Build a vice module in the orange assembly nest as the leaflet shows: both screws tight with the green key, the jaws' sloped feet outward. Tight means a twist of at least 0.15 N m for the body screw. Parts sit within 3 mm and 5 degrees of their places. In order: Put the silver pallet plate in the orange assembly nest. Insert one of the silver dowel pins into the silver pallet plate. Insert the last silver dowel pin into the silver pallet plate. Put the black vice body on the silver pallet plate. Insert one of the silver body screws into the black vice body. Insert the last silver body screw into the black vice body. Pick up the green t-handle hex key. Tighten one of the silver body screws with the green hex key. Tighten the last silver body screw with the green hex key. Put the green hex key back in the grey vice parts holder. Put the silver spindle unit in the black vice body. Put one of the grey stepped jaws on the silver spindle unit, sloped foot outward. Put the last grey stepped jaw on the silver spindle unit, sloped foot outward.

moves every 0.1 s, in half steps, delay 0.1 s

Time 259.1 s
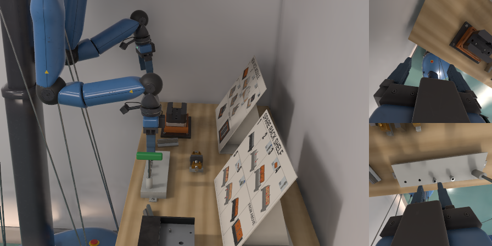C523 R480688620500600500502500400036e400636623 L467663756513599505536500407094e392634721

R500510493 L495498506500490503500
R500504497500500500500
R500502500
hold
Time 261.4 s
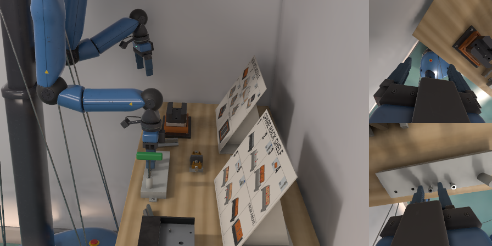C523 R480699617500600500498500400030e400636623 L465663758511599506544500410094e393634721

hold
hold
hold
hold
R500490500
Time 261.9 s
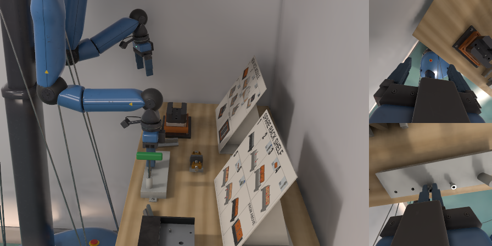C523 R480699617500600500498500400012e400636623 L465663758511599506544500410094e393634721

R500478500
R498468501
R500462503
R503462515
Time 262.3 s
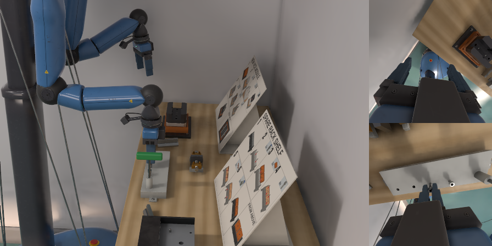C523 R480694618500600500498500400012e400636623 L465663758511599506544500410094e393634721

R507464531
R512468560
R516472586
R518476599
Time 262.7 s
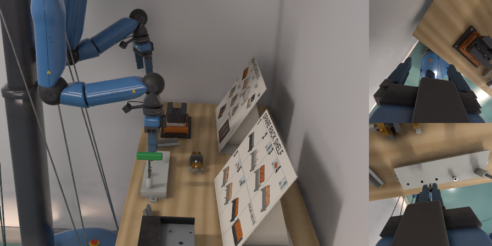C523 R482687625500600499498499400012e402637622 L465663758511599506544500410094e393634721

R519480604
R518482602
R518482602
R519482604
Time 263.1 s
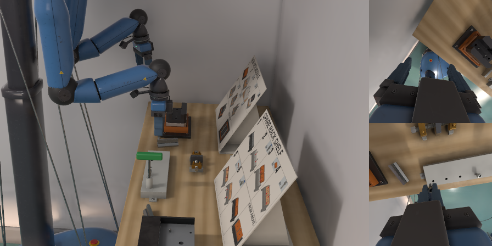C523 R486683647500600499498499400012e411637623 L465663758511599506544500410094e393634721

R521482603
R521482603
R519482604
R519480604
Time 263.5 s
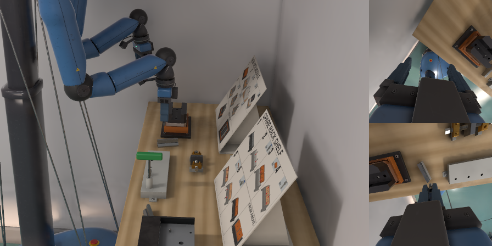C523 R490679670500600499498499400012e422635631 L465663758511599506544500410094e393634721

R519480604
R521482603
R521482603
R519482601502502499500
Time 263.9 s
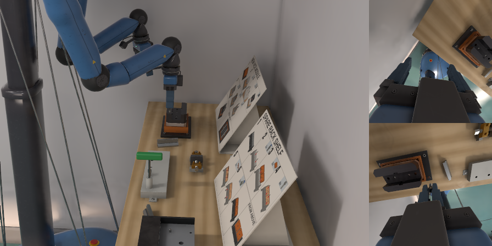C523 R495674695500600499498499400012e436628647 L465663758511599506544500410094e393634721

R519484601
R518498599
R517514591
R513534567
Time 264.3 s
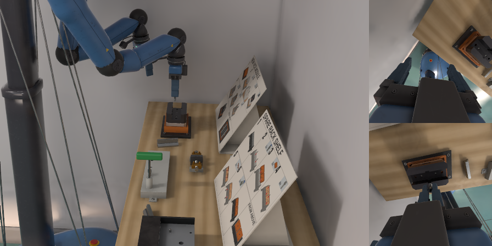C523 R499673717500600499497499400012e445618662 L465663758511599506544500410094e393634721

R509548540
R504544519
R502532506
R502518499
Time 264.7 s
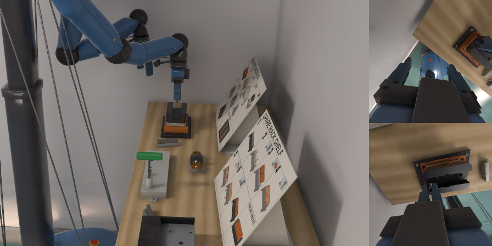C523 R501681726500600499497499400012e447614667 L465663758511599506544500410094e393634721

R500508497
R499504498
hold
hold
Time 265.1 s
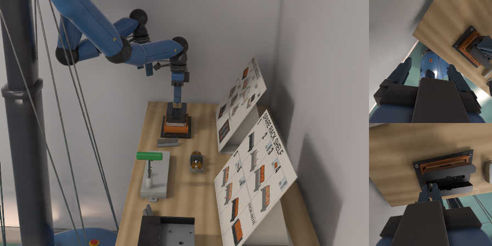C523 R501684726500600500497500400012e448614667 L465663758511599506544500410094e393634721

hold
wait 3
R500502500
R500506500501500502500
R500508500
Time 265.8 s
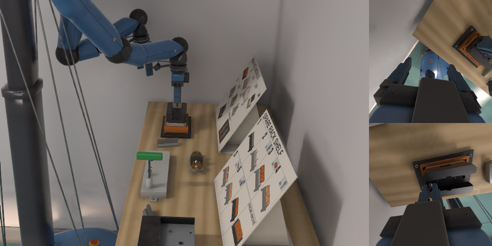C523 R501684726500600500497500400012e448614667 L465663758511599506544500410094e393634721

R502508499
R502508499
R500510500
R500510500
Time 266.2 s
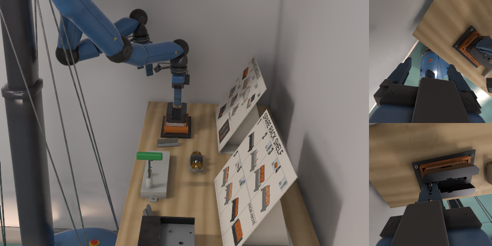C523 R501686725500600500497500400012e448613667 L465663758511599506544500410094e393634721

R500508500
R500508500
R500510500
R500510500
